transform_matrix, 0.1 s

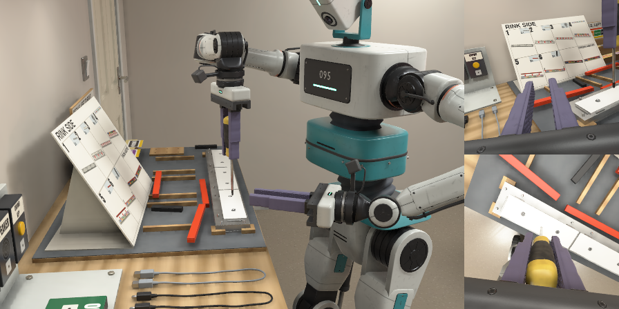R 428 7 172, 0 0 -100, -2 -100 0, 29. L 466 213 130, 69 -72 0, -72 -69 0, 24. Base. Camera 972 1128 531, -42 -86 -28, -90 44 -1
right matrix: 1.000 -0.024 0.000 0.428 -0.024 -1.000 -0.004 0.007 0.000 0.004 -1.000 0.172; gripper: 0.029
left matrix: 0.003 -0.719 0.695 0.466 -0.002 -0.695 -0.719 0.213 1.000 0.000 -0.003 0.130; gripper: 0.024
base: 0.000 0.000 0.000

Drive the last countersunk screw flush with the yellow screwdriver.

right matrix: 0.956 0.294 0.001 0.433 0.294 -0.956 -0.004 0.021 0.000 0.004 -1.000 0.175; gripper: 0.019
left matrix: 0.001 -0.720 0.694 0.465 -0.002 -0.694 -0.720 0.213 1.000 -0.001 -0.003 0.130
